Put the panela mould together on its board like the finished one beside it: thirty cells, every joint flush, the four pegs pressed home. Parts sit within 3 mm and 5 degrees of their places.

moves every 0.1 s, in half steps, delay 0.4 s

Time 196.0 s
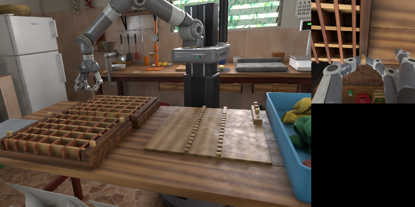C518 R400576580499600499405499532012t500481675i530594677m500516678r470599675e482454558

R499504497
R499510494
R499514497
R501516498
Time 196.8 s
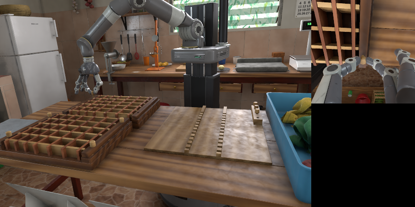C518 R400579579498600499405499532012t500482675i530594677m500516678r470599675e481455558

R502528501
R500524500
R500518500498500499500
R500514500
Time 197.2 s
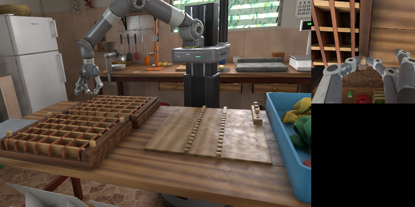C518 R400582579498600499405499532012t500482675i530594677m500517678r470599675e480457558

R500506500
R500498500
R500496500
hold
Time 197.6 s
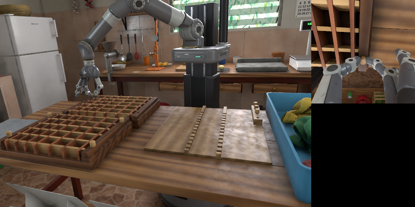C518 R400583579498600499405499532012t500482675i530594677m500516678r470599675e479458558

hold
Rt500511495m500481492
Rt500501500m500499500
Rt500499500m500501500
Rt500498500m500502500
Rt500497499m500503499
Rt500495500i500509496m500505500r500507496
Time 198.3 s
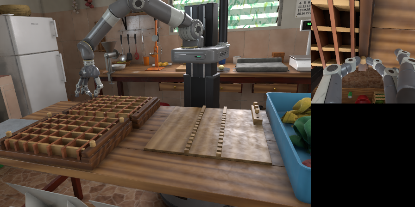C518 R400583579499600499405499532013t500481675i530594677m500517678r470599675e480458558

Rt500494500i500517491m500505500r500514491
Rt500493501i500517490m500503500r500519487
Rt500493501i500515490
Rt500493501i500513490r500512491
R503490499i500511491r500507494
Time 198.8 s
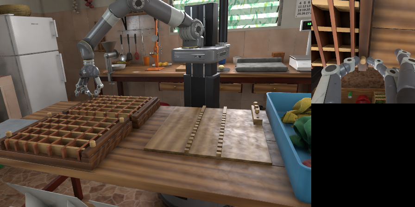C518 R400583579499600499405499532020t500478675i530596676m500521678r470601674e480458558

R503472499t500493502i500508494
R511454495500498500500t500499501r500501499
R523444487500496500500t500503500r500505496
R546454471500492500500r500505496e546454478
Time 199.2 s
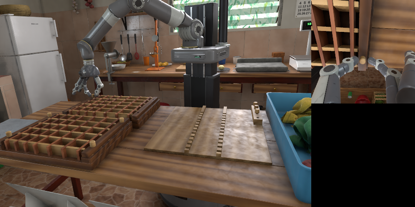C518 R400583579499600499405499532026t500475675i530617664m500524678r470620661e480458559

R579476452501486498500t500503500i500501499
R600492440501482498500
R606496437501482498500
R605498439501482498500i500502498
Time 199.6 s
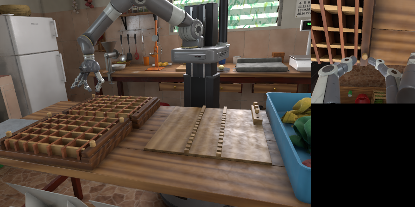C518 R403574578498600498405499531030t500471676i530624658m500524678r470622659e484451558

R605498436501482498500
R605498436501482498500
R606498437501482498500e573468485
R605498439501482498500i500503497e574470488
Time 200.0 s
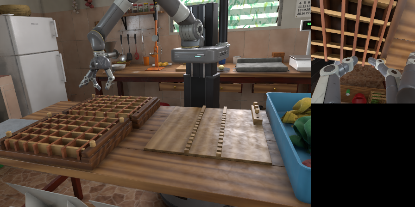C518 R423570566498600498402499519028t500473676i530623659m500524678r470624658e499439552

R605498439501482498500e572472494
R607498440499482497500e572474498
R607498443499482497500e569476501
R608498445501482498500
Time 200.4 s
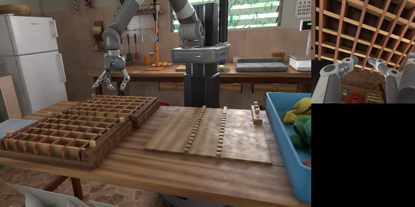C518 R446570553498600499400498505028t500473676i530623659m500524678r470623658e516430549

R609500447501482498500
R609500447501482498500
R609500447501482498500
R610500449499482497500
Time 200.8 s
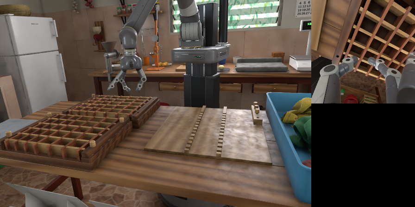C518 R470569540499600499400499491028t500473676i530622659m500524678r470623658e532423549

R612500453499482497500
R612500453500482500500
R614500454500482500500
R615500455501482498500e564500510
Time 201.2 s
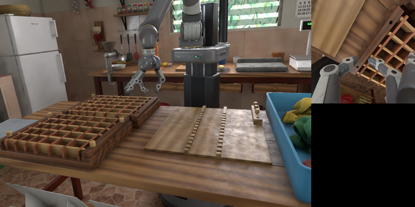C518 R494569528499600499403499478028t500473676i530622659m500524678r470623658e547419551

R613500459499482497500e562502509
R615502460498482499500e558504511
R615502463500484500500
R614502464501484498500
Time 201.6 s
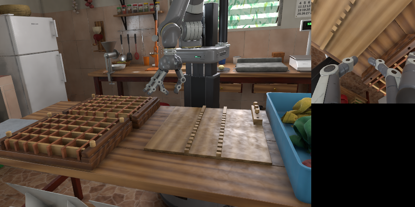C518 R519569518499600499407499464028t500473676i530622659m500524678r470623658e561418554

R617502464499482497500
R617502464498482499500
R617502464500482500500
R616502465501482498500
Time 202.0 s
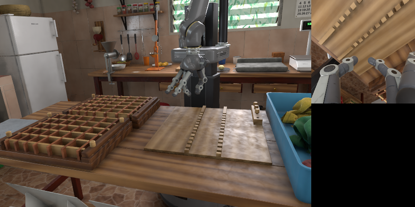C518 R544569509499600500412499452028t500473676i530622659m500524678r470623658e575419556

R616502465499482497500e553522505
R616502465498482499500
R617502467500484500500
R608512467501484498500
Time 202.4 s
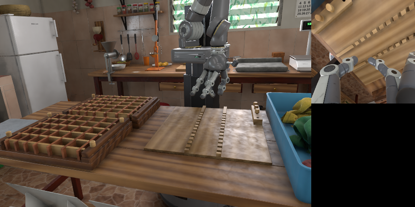C518 R570570501499600500419499441028t500473676i530622659m500524678r470623658e587422558

R590530472499486497500
R561542481498490499500
R527546492498496499500
R507536497
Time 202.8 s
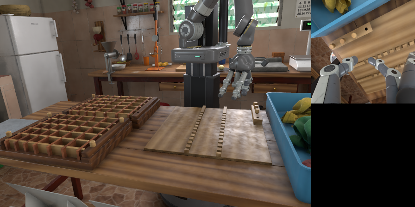C518 R597570494499600500428500431027t500473676i530622659m500524678r470623658e599427559

R497518498
R497504501
hold
hold
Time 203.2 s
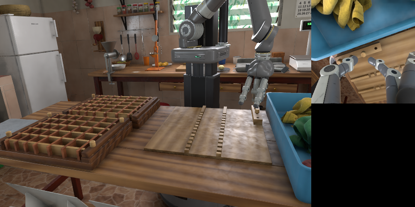C518 R611579489499600501433500425027t500473676i530622659m500524678r470623658e607436555

hold
R499514502
R499526502
R500532500
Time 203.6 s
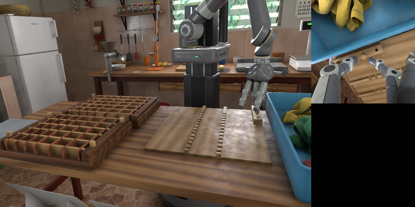C518 R611581489500600500433500426027t500473676i530622659m500524678r470623658e607437554

R500528500
R499518502
hold
hold
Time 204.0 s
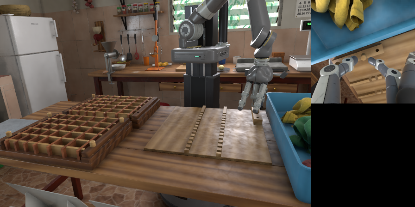C518 R611584489500600500433500426027t500473676i530622659m500524678r470623658e607438552

hold
Rt500505500i500502498m500495500
hold
Rt500505500m500495500
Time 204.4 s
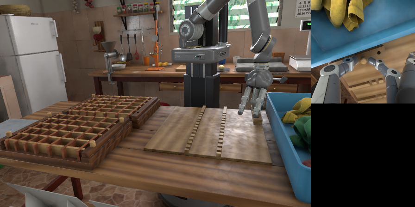C518 R611588489500600500433500426027t500473676i530622659m500524678r470623658e608441550

Rt500505500m500495500
Rt500505500m500495500
Rt500501499m500498499r500501499
Rt500509496i500501499m500486494r500499501
Rt500517492i500498502m500473487r500496503
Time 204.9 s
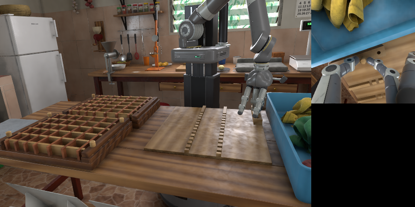C518 R611588489500600500433500426019t500478676i530621660m500519678r470623658e608441550

Rt500523490i500494505m500465482r500492506
Rt500522490i500492506m500466482r500492506
Ri500492506r500492506
Ri500494505r500492505
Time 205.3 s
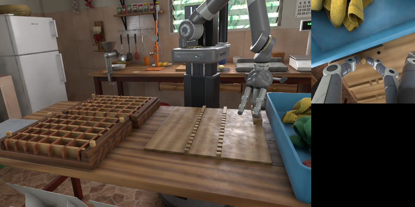C518 R611588489500600500433500426015t500480676i530621660m500518678r470623659e608441550

R500490500i500493504r500492505
R500474500i500496503r500492505
R500462500r500492505
R499458502r500492505
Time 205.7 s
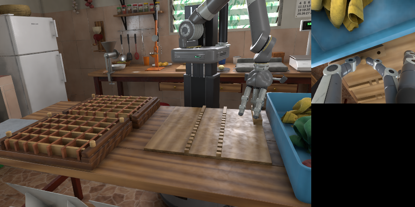C518 R611588489500600500433500426012t500482675i530613667m500517677r470614666e608441550

R497446501e494472530
R494424501
R469426506500504500500
R425452514502512501500
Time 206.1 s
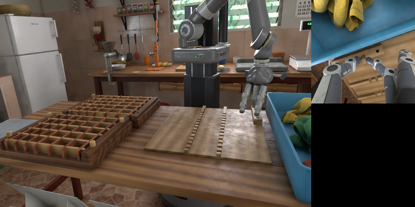C518 R611583489500600500433500426012t500482675i530606672m500517677r470604672e607438553

R391478517502516501500
R383490519500516500500
R380496522500518500500
R378498523502518501500e456484489
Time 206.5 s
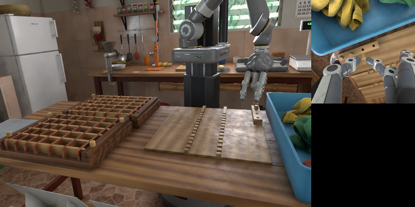C518 R608569490500600499432500426012t500482675i530607671m500517677r470599675e603429560

R379498521502518501500e457488488
R379496521502518501500e453488487
R379496524502518501500e451490486
R380498522500518500500e451494483
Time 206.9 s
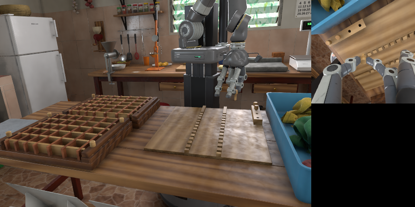C518 R583566494500600499423500436012t500482675i530608671m500517677r470599675e591423560

R380498519500518500500
R379498521501518503500
R378498523501516503500
R379498524500516500500
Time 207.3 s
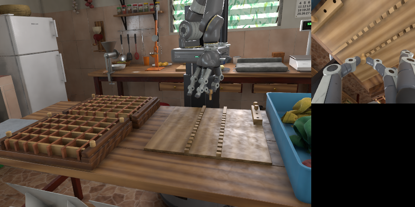C518 R556565499500600500415500447012t500482675i530608671m500517677r470599675e581420557

R379498521500518500500
R379500521502518501500
R380500522501518503500e450518470
R380498522499518502500e449520472
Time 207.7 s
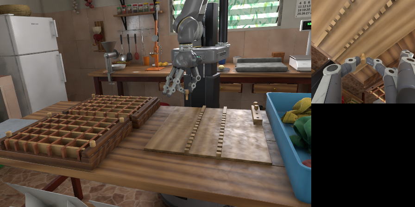C518 R529565503500600500409500458012t500482675i530608671m500517677r470599675e569419553

R379500521499518502500
R379500521500518500500
R380500522500518500500
R380500522499518502500
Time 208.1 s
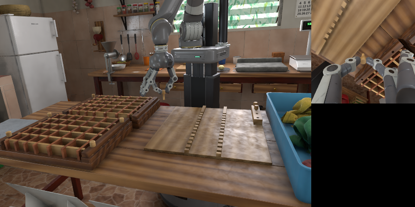C518 R503565508500600500404501471012t500482675i530608671m500517677r470599675e556422547

R380502522499518502500
R379502521501518503500
R379502521501518503500
R380502522499518502500
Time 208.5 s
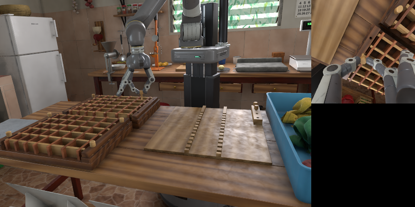C518 R476565513501600500401501485012t500482675i530608671m500517677r470599675e542428541

R380502522499516502500e425550492
R380502522499516502500e423556496
R380502522499518502500e420558503
R379502524499518502500
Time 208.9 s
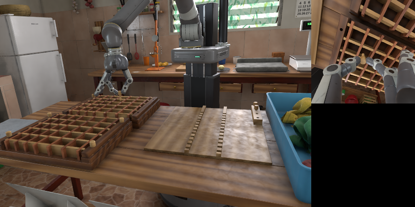C518 R449565517500600501400500499012t500482675i530608671m500517677r470599675e525437537

R379502521499518502500
R379502521499518502500
R387506520498516503500
R401510517498514503500
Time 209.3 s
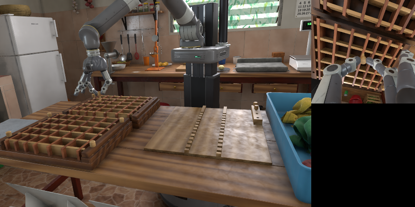C518 R423566522501600501401501512012t500482675i530608671m500517677r470599675e508449536

R415514514499512502500
R443526509499508502500
R471538504498504503500
R491526499498502503500
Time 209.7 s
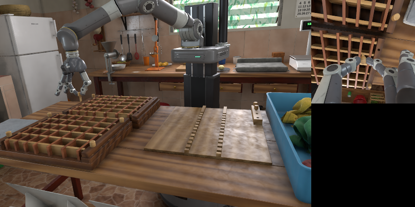C518 R396566527501600501403501525012t500482675i530608671m500517677r470599675e488465542

hold
hold
hold
hold
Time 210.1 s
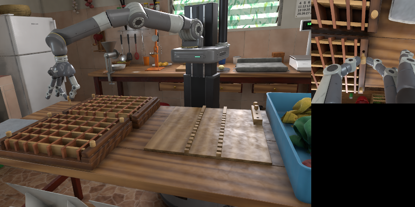C518 R383572529501600500405501531012t500482675i530608671m500517677r470599675e476479550

R499506497499500502500
R499512494498500503500
R501514496
R501512498
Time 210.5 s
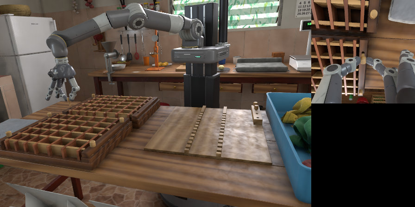C518 R383573529500600500405500532012t500482675i530608671m500517677r470599675e477480549

R500510500
R500508500
hold
hold
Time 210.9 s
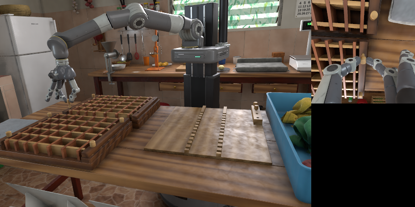C518 R383575528499600499405499532012t500482675i530608671m500517677r470599675e477480549

hold
R501506498
R501512498
R501514498
